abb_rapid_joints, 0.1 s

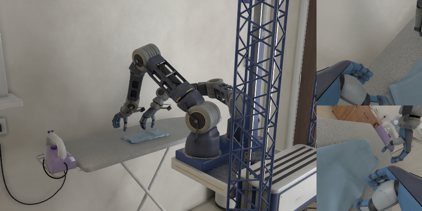R joints 34 87 78 75 -51 54 -63, 784 -14 913, 5 3 -100, 1 100 3, 41, tips 13 13 105, 17 67 106, 3 68 105, -11 66 102. L joints 20 45 22 106 40 -17 -49, 795 167 944, 10 1 -99, -99 -8 -10, 47, tips 13 -10 105, 17 -69 106, 3 -69 105, -10 -69 102. Torso joints 599. Camera -619 1012 1498, 76 -60 -25, -62 -79 0
T_ROB_R: MoveAbsJ [33.6,86.6,78.2,75.1,-50.6,54.4,-63.3], vmax, fine, tool0;
T_ROB_R: g_MoveTo 41.2;
T_ROB_R: Set_thumb [12.8,13.5,104.6];
T_ROB_R: Set_index [17.4,66.9,105.5];
T_ROB_R: Set_middle [3.1,67.6,105.3];
T_ROB_R: Set_ring [-10.9,65.6,102.4];
T_ROB_L: MoveAbsJ [20.4,45.3,21.6,106.1,40.0,-17.2,-49.4], vmax, fine, tool0;
T_ROB_L: g_MoveTo 46.6;
T_ROB_L: Set_thumb [12.7,-9.6,104.8];
T_ROB_L: Set_index [17.4,-68.7,105.5];
T_ROB_L: Set_middle [3.1,-68.9,105.3];
T_ROB_L: Set_ring [-10.4,-69.0,102.1];
Set_torso [599.4];

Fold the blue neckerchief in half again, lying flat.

T_ROB_R: MoveAbsJ [33.5,87.0,76.6,76.0,-51.5,51.1,-60.7], vmax, fine, tool0;
T_ROB_R: g_MoveTo 35.5;
T_ROB_R: Set_thumb [12.8,16.5,104.5];
T_ROB_R: Set_index [17.4,64.2,105.5];
T_ROB_R: Set_middle [3.1,64.7,105.3];
T_ROB_R: Set_ring [-10.9,64.9,102.4];
T_ROB_L: g_MoveTo 46.9;
T_ROB_L: Set_thumb [13.0,-9.9,104.8];
T_ROB_L: Set_index [17.3,-68.9,105.5];
T_ROB_L: Set_middle [3.2,-69.1,105.3];
T_ROB_L: Set_ring [-10.4,-69.2,102.2];
